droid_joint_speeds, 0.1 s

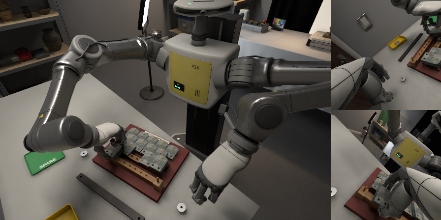R joints 108 24 -112 55 -29 108 33, 572 -8 77, -7 -1 -100, -99 -14 7, 52, tips 13 16 134, 25 85 135, 7 85 135, -11 45 62. L joints 128 101 -122 139 78 -51 53, 527 330 127, 0 0 -100, -97 23 0, 35, tips 14 -25 134, 25 -76 135, 7 -77 135, -11 -43 71. Torso joints 555. Base. Camera 771 408 589, -58 -50 -64, -63 78 -4

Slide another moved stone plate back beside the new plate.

[0.02, 0.01, 0.01, 0.00, 0.01, 0.02, 0.01, 0.64, 0.000, 0.000, 0.000, 0.000, 0.000, 0.000, 0.000, 0.000, 0.000, 0.000, 0.000, 0.000, 0.00, 0.00, 0.00, 0.00, 0.00, 0.00, 0.00, 0.65, 0.000, 0.000, 0.000, 0.000, 0.000, 0.000, 0.000, 0.000, 0.000, 0.000, 0.000, 0.000, 0.000, 0.000, 0.000, 0.00]
